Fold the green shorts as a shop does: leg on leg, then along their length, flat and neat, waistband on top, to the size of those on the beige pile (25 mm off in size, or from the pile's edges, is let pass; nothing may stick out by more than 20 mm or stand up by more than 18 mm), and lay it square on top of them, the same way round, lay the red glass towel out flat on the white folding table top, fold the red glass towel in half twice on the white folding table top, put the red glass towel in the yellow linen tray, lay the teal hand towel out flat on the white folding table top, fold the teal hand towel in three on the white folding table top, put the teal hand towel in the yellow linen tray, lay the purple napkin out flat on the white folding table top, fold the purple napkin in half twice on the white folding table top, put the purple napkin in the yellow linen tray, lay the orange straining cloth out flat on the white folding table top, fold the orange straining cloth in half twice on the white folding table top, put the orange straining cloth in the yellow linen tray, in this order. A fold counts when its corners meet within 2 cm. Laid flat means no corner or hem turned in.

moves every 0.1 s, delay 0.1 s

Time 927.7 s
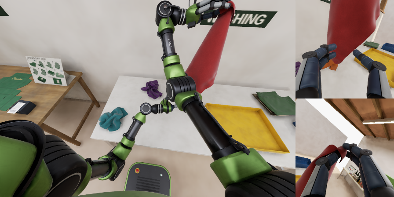C553 R571520376576459450436442451000t500496646i512503647m488504647e534580325 L549633357574501567567500426040t500529645i512472647m488472647e453657261 E508552

hold
hold
hold
hold
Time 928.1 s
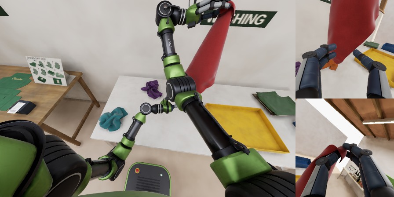C553 R571520376576459450436442451000t500496646i512503647m488504647e534580325 L549633357574501567567500426040t500529645i512472647m488472647e453657261 E508552

hold
hold
hold
hold
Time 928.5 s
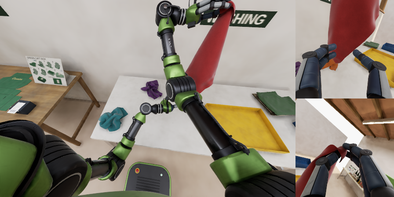C553 R571520376576459450436442451000t500496646i512503647m488504647e534580325 L549633357574501567567500426040t500529645i512472647m488472647e453657261 E508552

hold
hold
hold
hold
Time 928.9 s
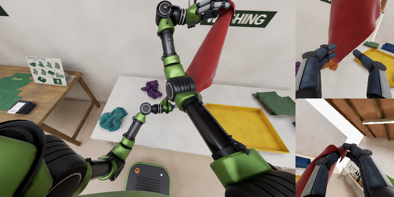C553 R571520376576459450436442451000t500496646i512503647m488504647e534580325 L549633357574501567567500426040t500529645i512472647m488472647e453657261 E508552

hold
hold
hold
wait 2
L504500495500499500500
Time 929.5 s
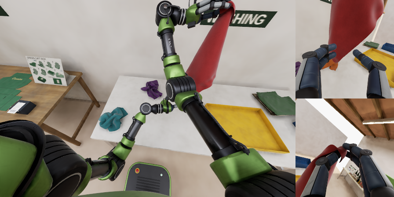C553 R571520376576459450436442451000t500496646i512503647m488504647e534580325 L549633357574501567567500426040t500529645i512472647m488472647e453657261 E508552

L509500491500497500500
L516501485501495500500
L521502481501493500500
L525503480500491500500
